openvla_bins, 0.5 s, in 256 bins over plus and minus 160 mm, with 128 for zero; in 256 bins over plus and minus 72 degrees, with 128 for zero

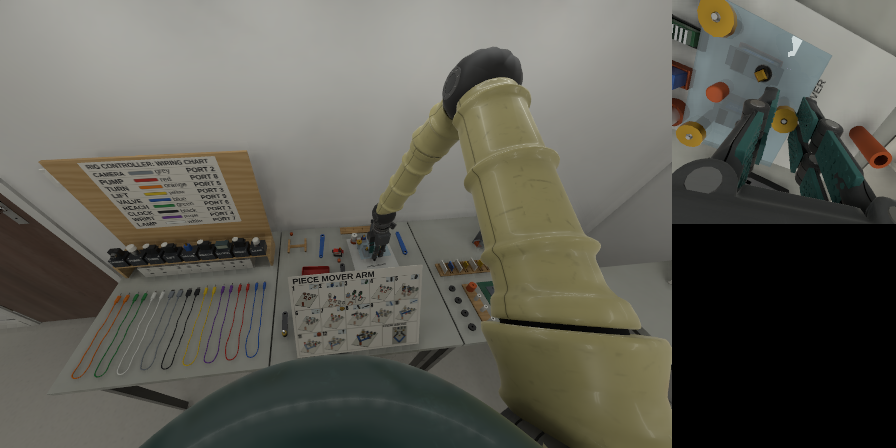R 176 122 987, 0 71 71, 31 67 -67, 22. Base. Head -5 45. Camera 854, 0 -71 -71

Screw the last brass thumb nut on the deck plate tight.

128 128 128 127 129 129 84 128 128 128 128 128
